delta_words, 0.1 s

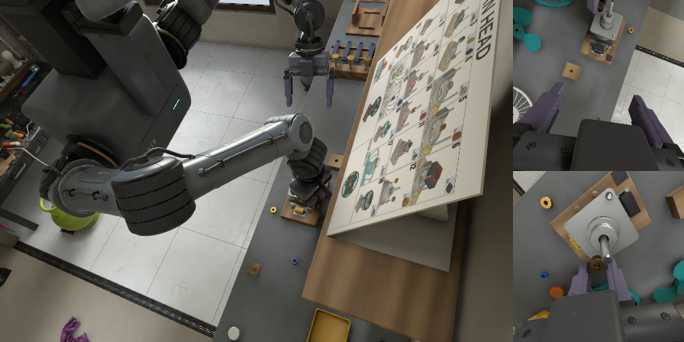R -15 801 366, 0 100 0, 72 0 70, 25. L -1 689 596, -10 86 -49, -98 0 20, 94. Base. Camera 907, -18 85 49, 98 20 0

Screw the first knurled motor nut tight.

R right 3 away 4 ccw 28 L right 0 B500500500
